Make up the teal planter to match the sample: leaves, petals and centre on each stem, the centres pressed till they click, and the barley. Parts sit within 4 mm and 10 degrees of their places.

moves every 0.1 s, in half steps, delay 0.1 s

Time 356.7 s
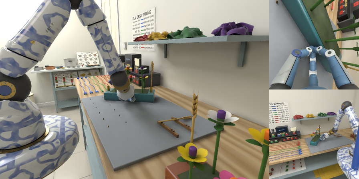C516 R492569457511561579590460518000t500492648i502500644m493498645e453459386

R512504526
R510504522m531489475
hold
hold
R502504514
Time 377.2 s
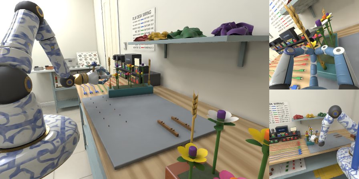C516 R460544488578503563532584456002t500491633i509505633m493502633e397468420

R500510500
R500510500
R500510498
R500512498
R500512498
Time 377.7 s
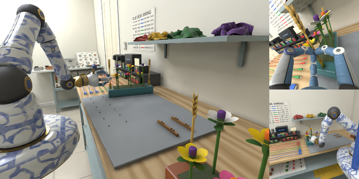C516 R460547487578503563532584456002t500491633i509506633m492502633e397470422

R500510500
R500510500
R500510500
R500500500
hold
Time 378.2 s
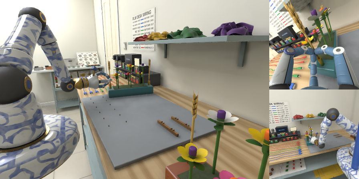C516 R460549487578503563532584456002t500491633i510504633m492502633e396472423

hold
hold
hold
hold
Rm504500497
Rt500498502i499501501m499503501
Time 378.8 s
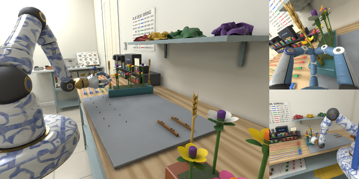C516 R460549487578503563532584456002t500491633i510504633m492502633e396471423

Rt500483509i513508508m485511508
Rt500475511i525515511m474517511
Rt500471509i526515510m472517510
Rm481511505
Rt500490501i508505502m491505502
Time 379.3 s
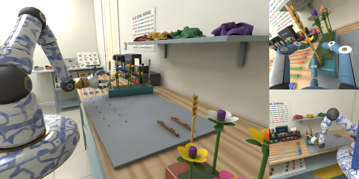C516 R460549487578503563532584456063t500462646i534519645m465520645e397471423

hold
Rt500498499
Rt500498500
R500498498
R492498494
R484498486
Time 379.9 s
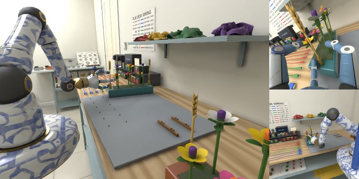C516 R459549487578503563532584456070t500457645i537521646m462522646e396471423

R470492476
R456486467
R439474459500500498500
R431462453
R433456455
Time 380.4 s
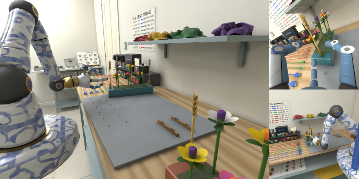C516 R446543477577503563533584456070t500457645i537521646m462522646e391464415

R441454461
R454460471
R466470480
R478480488
R488486494
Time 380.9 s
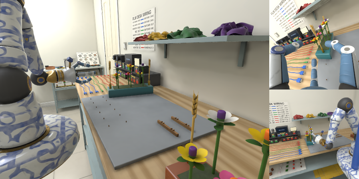C516 R434534469578503563533584456070t500457645i537521646m462522646e389456403

R494492496
R496496498
hold
hold
hold
